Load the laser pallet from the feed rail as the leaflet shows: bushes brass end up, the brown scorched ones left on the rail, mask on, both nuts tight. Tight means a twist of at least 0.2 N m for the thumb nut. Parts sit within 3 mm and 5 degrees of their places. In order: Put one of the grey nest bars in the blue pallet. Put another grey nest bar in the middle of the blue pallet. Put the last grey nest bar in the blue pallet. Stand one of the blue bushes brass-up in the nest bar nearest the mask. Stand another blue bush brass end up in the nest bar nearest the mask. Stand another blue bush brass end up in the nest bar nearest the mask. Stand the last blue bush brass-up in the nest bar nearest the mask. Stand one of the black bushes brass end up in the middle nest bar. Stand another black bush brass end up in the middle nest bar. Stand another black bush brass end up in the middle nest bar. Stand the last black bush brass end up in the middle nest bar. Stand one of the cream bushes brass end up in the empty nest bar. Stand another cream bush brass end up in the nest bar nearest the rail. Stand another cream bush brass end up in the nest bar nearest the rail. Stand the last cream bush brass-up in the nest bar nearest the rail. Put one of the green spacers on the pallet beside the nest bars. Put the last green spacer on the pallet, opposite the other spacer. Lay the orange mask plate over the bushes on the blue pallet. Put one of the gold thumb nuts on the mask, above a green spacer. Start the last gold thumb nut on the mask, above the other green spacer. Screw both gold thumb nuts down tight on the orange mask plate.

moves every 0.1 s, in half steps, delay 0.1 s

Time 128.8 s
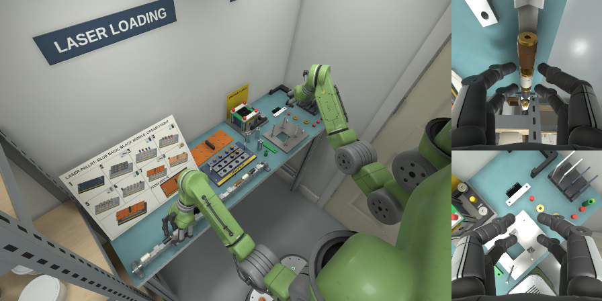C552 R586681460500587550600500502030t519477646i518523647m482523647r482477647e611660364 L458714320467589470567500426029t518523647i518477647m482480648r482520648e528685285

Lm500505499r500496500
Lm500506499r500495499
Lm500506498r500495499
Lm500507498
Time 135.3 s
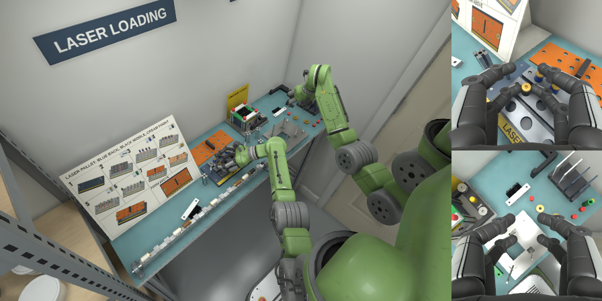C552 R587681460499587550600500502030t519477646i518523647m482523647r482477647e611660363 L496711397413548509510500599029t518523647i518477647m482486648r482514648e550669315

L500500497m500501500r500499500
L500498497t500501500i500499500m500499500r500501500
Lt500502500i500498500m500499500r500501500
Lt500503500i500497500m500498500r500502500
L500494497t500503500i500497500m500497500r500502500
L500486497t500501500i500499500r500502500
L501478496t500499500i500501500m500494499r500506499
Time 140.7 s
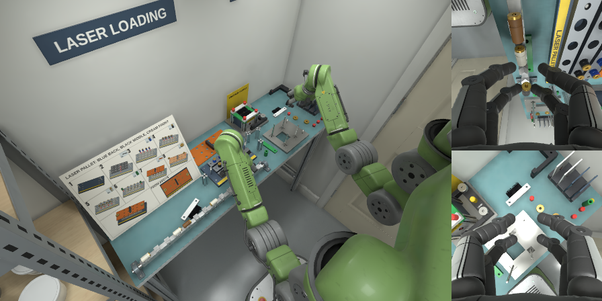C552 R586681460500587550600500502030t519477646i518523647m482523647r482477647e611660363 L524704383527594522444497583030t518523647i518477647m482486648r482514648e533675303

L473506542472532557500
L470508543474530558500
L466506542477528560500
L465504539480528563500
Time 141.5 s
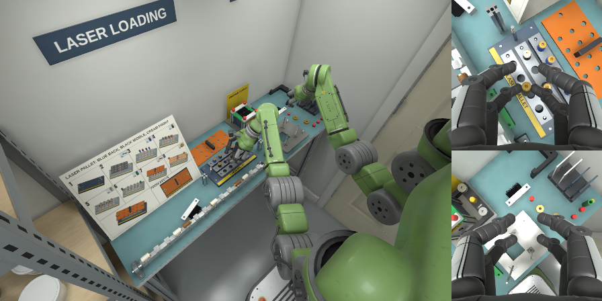C552 R587681461500587550600500502030t519477646i518523647m482523647r482477647e611660363 L508705400445583491486502599030t518523647i518477647m482486648r482514648e546657329

L476500505500518543500
L482510501501514531500
L488520499501508518500
L497518498
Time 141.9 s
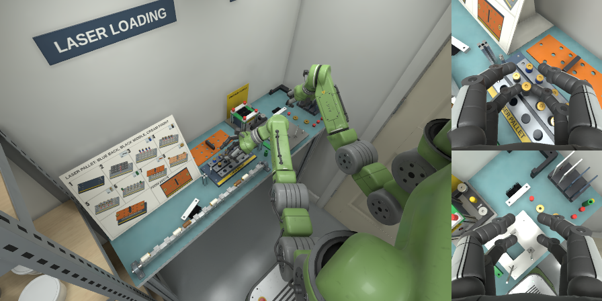C552 R587681460500587550600500502030t519477646i518523647m482523647r482477647e611660363 L503704403421562498499501600030t518523647i518477647m482486648r482514648e550664326

L500510497
hold
hold
hold
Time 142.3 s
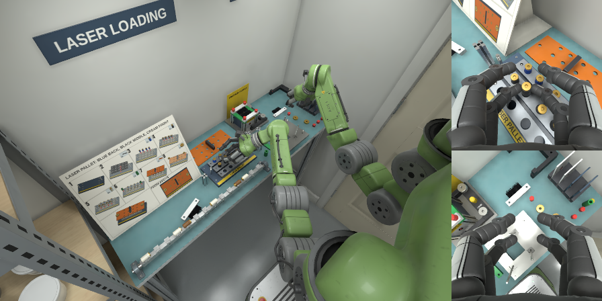C552 R587681461500587550600500502030t519477646i518523647m482523647r482477647e611660363 L502707403419559499500501600030t518523647i518477647m482486648r482514648e551665326

L501500496502500507500
L502504497502500511500
L502508497
L501510496
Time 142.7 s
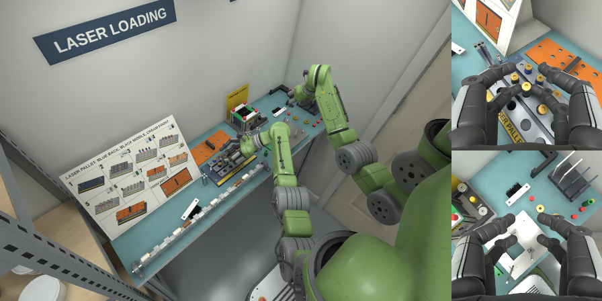C552 R587681460500587550600500502030t519477646i518523647m482523647r482477647e611660363 L502708403417555500500500600030t518523647i518477647m482486648r482514648e551666326

L501514496502500501500
L500516497
L500512497
L500508497
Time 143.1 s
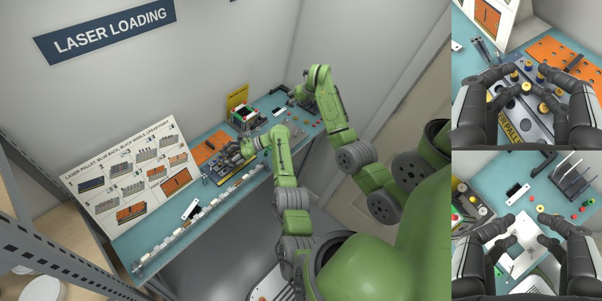C552 R586681461500587550600500502030t519477646i518523647m482523647r482477647e611660363 L502711403416554500500500600030t518523647i518477647m482486648r482514648e552667326

L500504497
hold
Lm500505498r500495499
Lm500507498
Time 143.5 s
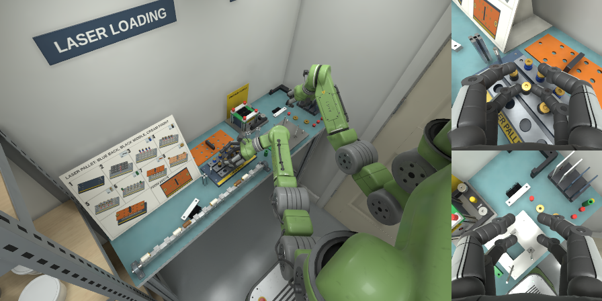C552 R587681460499587550600500502030t519477646i518523647m482523647r482477647e611660363 L502712403416554500500499600030t518523647i518477647m482486648r482514648e552667326

Lm500505498r500496499
Lm500502499r500499499
Lt500501500i500499500m500499500r500500499
L501498496t500502500i500498500m500498500r500501499
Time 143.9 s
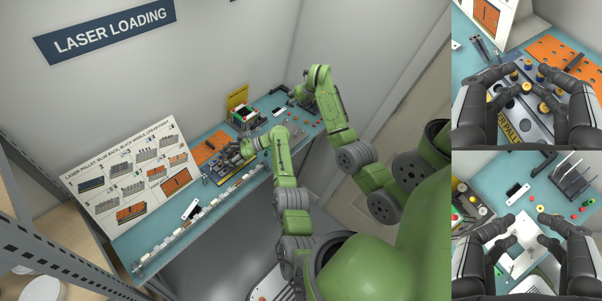C552 R587681460500587550600500502030t519477646i518523647m482523647r482477647e611660363 L502712403416555500500499600030t518523647i518477647m482486648r482515648e552667326

Lt500503500i500497500m500498500r500502500
L500498497t500503500i500497500m500498500r500503500
L500494497t500501500i500499500m500498500r500503500
L500488497t500499500i500501500r500503500
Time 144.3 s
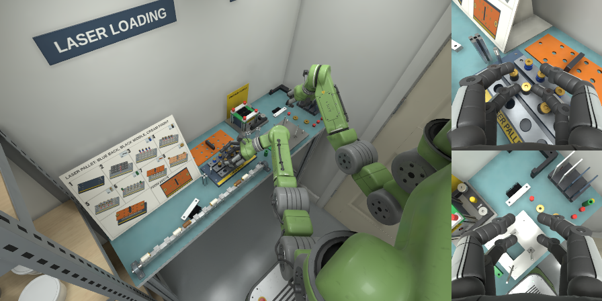C552 R587681461500587550600500502030t519477646i518523647m482523647r482477647e611660363 L502711403416555500500499600036t518526647i518474647m482483648r482516648e552667326

L501480496t500497500i500503500
L502468491500498493500m500495500r500505500
L504462485501492486500t500498500m500494499r500506499
L509468474505486474500m500495499r500504499
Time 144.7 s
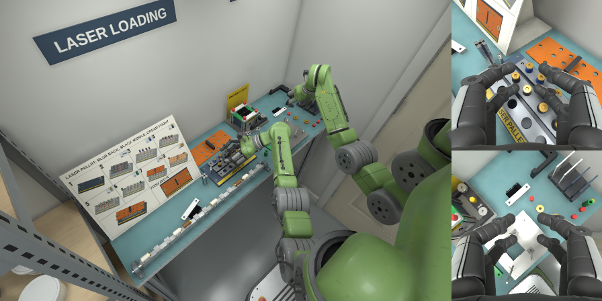C552 R587681461499587550600500502030t519477646i518523647m482523647r482477647e611660363 L503706402418558499499499600031t518524647i518476647m482480648r482520648e551667325

L516480459510480460500m500498499
L521484446513478450500
L527486435516478442500
L532482429516478439500
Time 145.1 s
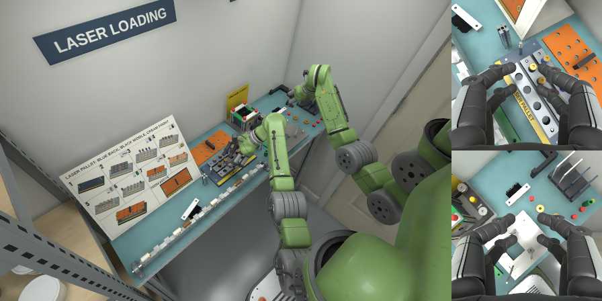C552 R587681461499587550600500502030t519477646i518523647m482523647r482477647e611660363 L508703393441581496484494598030t518523647i518477647m482477647r482523647e548665320

L532478429517480438500
L529480436517480438500
L524486445517476438500
Re499502502 L516500459517472438500e464500455
